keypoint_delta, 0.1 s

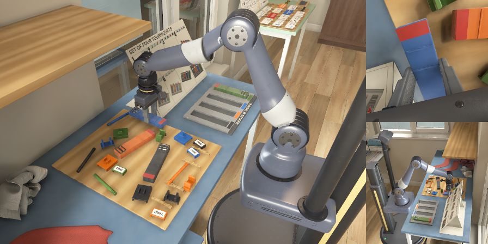R -124 654 848, 0 100 0, -52 0 -85, 37. Base. Camera 698, 0 63 78, 100 0 0

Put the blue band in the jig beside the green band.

R522474479483499469521500531 B500500500
